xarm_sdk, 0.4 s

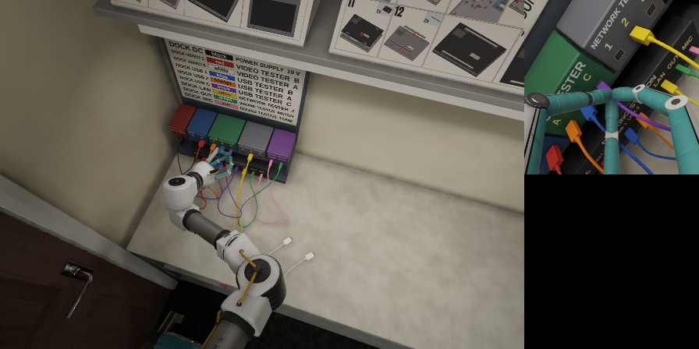R 795 -9 156, 83 -12 -54, -55 -12 -82, 0, tips 0 -6 199, 5 3 201, -5 3 201. Base. Camera 300 -313 1097, 44 15 -88, 34 -94 1
arm.set_servo_cartesian([794.9, -8.9, 156.3, -123.3, -9.7, -92.1])
arm.set_gripper_position(0)
arm.move_thumb(0.0, -5.8, 198.6)
arm.move_index(5.2, 2.8, 201.0)
arm.move_middle(-5.4, 3.4, 200.8)
base.move(0.0, 0.0, 0.0)

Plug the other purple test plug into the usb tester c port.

arm.set_servo_cartesian([799.0, -9.3, 157.8, -122.8, -13.3, -92.3])
arm.move_thumb(0.0, -3.5, 198.1)
arm.move_index(-4.4, -2.2, 197.4)
arm.move_middle(4.5, -2.6, 197.1)
base.move(-0.1, -0.1, 0.0)
